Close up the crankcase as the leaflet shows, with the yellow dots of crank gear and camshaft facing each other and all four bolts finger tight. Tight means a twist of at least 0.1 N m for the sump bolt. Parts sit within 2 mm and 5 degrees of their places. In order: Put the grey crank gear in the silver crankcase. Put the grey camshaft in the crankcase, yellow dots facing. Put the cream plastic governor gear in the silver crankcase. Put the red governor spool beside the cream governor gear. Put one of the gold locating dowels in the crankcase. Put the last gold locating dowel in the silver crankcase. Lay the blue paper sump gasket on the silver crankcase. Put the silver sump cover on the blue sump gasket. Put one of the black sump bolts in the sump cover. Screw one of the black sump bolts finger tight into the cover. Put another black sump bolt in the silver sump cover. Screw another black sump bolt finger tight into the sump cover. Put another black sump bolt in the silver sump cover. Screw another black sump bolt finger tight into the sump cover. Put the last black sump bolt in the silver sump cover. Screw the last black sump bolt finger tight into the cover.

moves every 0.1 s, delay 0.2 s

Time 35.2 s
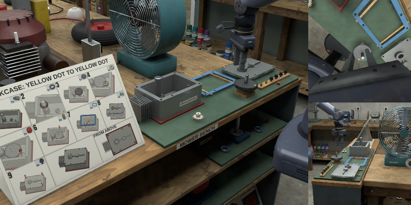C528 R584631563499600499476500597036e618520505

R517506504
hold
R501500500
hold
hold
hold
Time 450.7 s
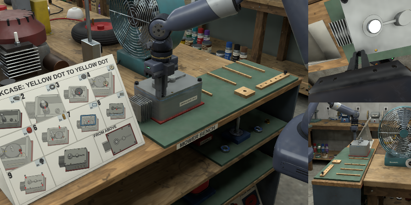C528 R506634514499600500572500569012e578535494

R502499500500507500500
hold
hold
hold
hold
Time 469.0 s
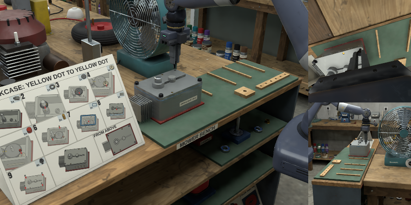C528 R521627569499600499576501566012e583541519

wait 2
R502500500501500500500
R502502500
R502502500
R502502500
hold
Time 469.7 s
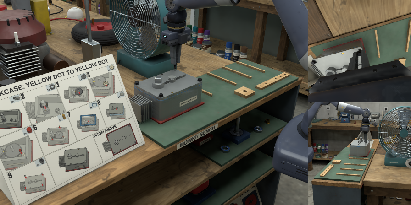C528 R521628569500600500576501566012e583541519

R501500499
hold
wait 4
R501500500
hold
R500500500
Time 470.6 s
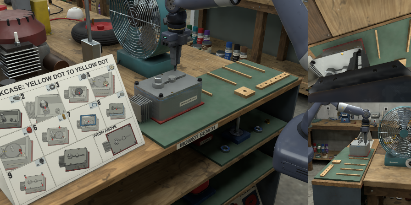C528 R521629569500600500576501566012e583541519

hold
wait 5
R502500499
hold
R502501500
hold
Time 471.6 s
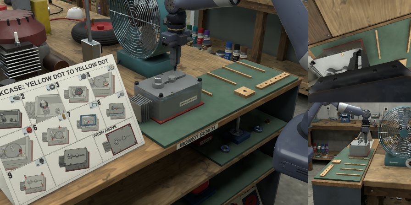C528 R521629569500600500576501566012e583541520

R501501500
R501501500
R501502500
R501502500
hold
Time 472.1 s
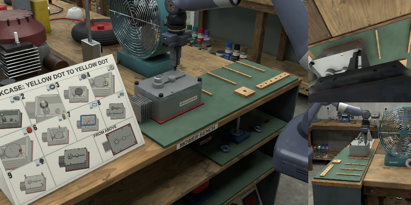C528 R521630569500600499576501566012e583542520

R501501500
R501501500
R501501500
R501501500501500500500
R501502500
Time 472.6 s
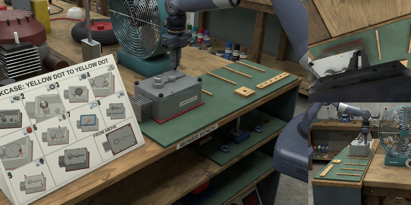C528 R521631569500600499576501566012e583542520

hold
R501501500
R501501500
R501502500
R501503500
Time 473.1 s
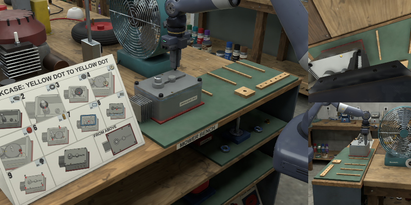C528 R521632569500600500576500566012e582542520

R501499500
hold
hold
hold
hold
hold
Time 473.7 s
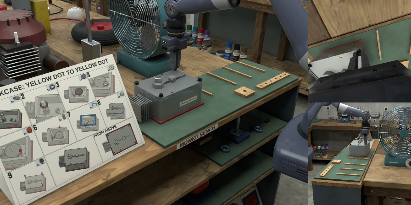C528 R521633569500600500576500566012e582542520

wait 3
R502500500
hold
R501501500
hold
R501502499
hold
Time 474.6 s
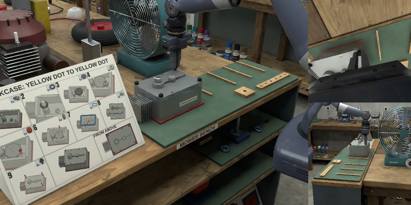C528 R521632569500600500576500566012e582542520

R501501499
R501501499
R501502500
hold
R501499500
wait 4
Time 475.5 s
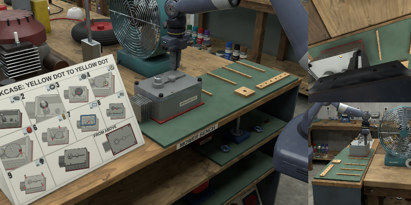C528 R521633569500600500576500566012e582542520

hold
R501500499
hold
hold
hold
R501500500
hold
hold
R501500500500500500504
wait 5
R501500500500503500500
R501500500500510500500
R501500500500514500500
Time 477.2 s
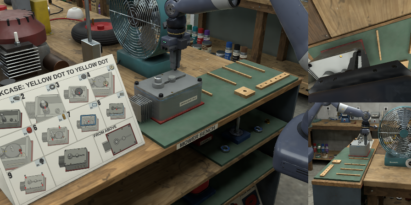C528 R521633569500600500576500565012e582542520

R501500500500515500500
R501500500500515500500
R501500500500516500500
R501500500500516500500
R502500500500515500500
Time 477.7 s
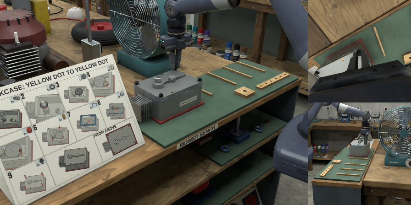C528 R521633569500600500590500543012e582542520

R502500500500515500500
R502500500500515500500
R501500500500515500500
R501500500500516500500
R501500500500516500500
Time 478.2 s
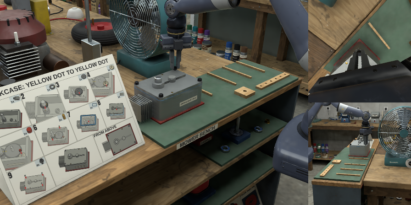C528 R521633569500600500599500516012e582542520

R501500500500515500500
R501500500500515500500
R501500500500515500500
R501500500500515500500
R501500500500515500500
